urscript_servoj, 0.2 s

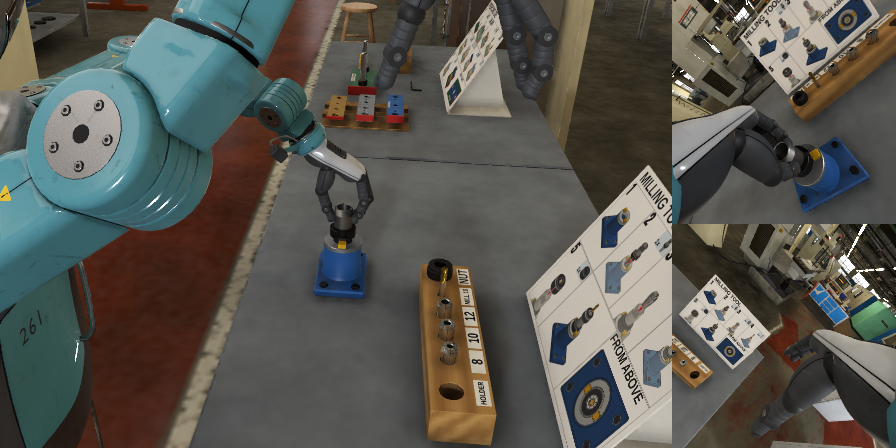R joints 126 2 -43 44 48 -113 29, 564 -104 529, 0 0 -100, 100 0 0, 96, tips 15 -12 123, 21 106 124, 4 106 125. L joints 105 83 -103 111 67 -52 37, 497 414 128, 2 0 -100, -100 0 -2, 23, tips 15 -29 124, 22 -67 125, 4 -66 125. Torso joints 307. Base. Camera 450 -661 691, 3 88 -48, 100 -2 3
servoj([2.1930, 0.0297, -0.7557, 0.7608, 0.8312, -1.9673, 0.5103]) # right
rq_move(0) # right
set_thumb([0.015, -0.012, 0.123]) # right
set_index([0.021, 0.106, 0.124]) # right
set_middle([0.004, 0.106, 0.125]) # right
servoj([1.8298, 1.4452, -1.7987, 1.9405, 1.1743, -0.9055, 0.6431]) # left
rq_move(195) # left
set_thumb([0.015, -0.029, 0.124]) # left
set_index([0.022, -0.067, 0.125]) # left
set_middle([0.004, -0.066, 0.125]) # left
set_torso([0.307])
set_base([0.000, 0.000, 0.0000])

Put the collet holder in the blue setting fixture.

servoj([2.1920, 0.0311, -0.7553, 0.7642, 0.8315, -1.9686, 0.5114]) # right
servoj([1.8268, 1.4428, -1.7983, 1.9428, 1.1689, -0.9051, 0.6496]) # left
rq_move(234) # left
set_thumb([0.018, -0.055, 0.114]) # left
set_index([0.020, -0.048, 0.118]) # left
set_middle([0.004, -0.056, 0.122]) # left
